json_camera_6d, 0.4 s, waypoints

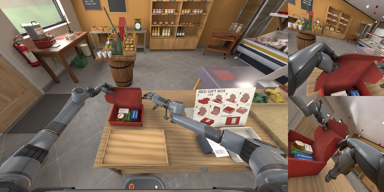R 39 53 726, -49 28 83, -62 -77 -11, 96, tips 17 -12 122, 29 108 122, 6 107 125, -18 107 121. L -225 -37 723, 84 32 45, 3 79 -61, 0, tips 17 -38 123, 24 -52 124, 6 -51 124, -13 -50 121. Base. Head 0 46. Camera 1522, 0 -70 -72
{"right": {"position": [0.039, 0.053, 0.726], "rotation": [-0.610, 0.571, -0.550, -0.625, -0.773, -0.110], "gripper": 0.096, "thumb": [0.017, -0.012, 0.122], "index": [0.029, 0.108, 0.122], "middle": [0.006, 0.107, 0.125], "ring": [-0.018, 0.107, 0.121]}, "left": {"position": [-0.225, -0.037, 0.723], "rotation": [0.549, -0.526, -0.650, 0.028, 0.789, -0.614], "gripper": 0.000, "thumb": [0.017, -0.038, 0.123], "index": [0.024, -0.052, 0.124], "middle": [0.006, -0.051, 0.124], "ring": [-0.013, -0.050, 0.121]}, "base": [0.000, 0.000, 0.000], "head": [-0.001, 0.801]}

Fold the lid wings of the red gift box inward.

{"right": {"position": [0.037, 0.050, 0.731], "rotation": [-0.604, 0.578, -0.550, -0.634, -0.766, -0.109], "gripper": 0.096, "thumb": [0.017, -0.013, 0.122], "index": [0.028, 0.101, 0.124], "middle": [0.006, 0.107, 0.125], "ring": [-0.018, 0.107, 0.121]}, "left": {"position": [-0.227, -0.040, 0.726], "rotation": [0.547, -0.528, -0.649, 0.040, 0.791, -0.610], "gripper": 0.000, "thumb": [0.023, -0.074, 0.103], "index": [0.022, -0.029, 0.112], "middle": [0.006, -0.040, 0.118], "ring": [-0.013, -0.044, 0.118]}, "base": [0.000, 0.000, 0.000], "head": [0.000, 0.801]}
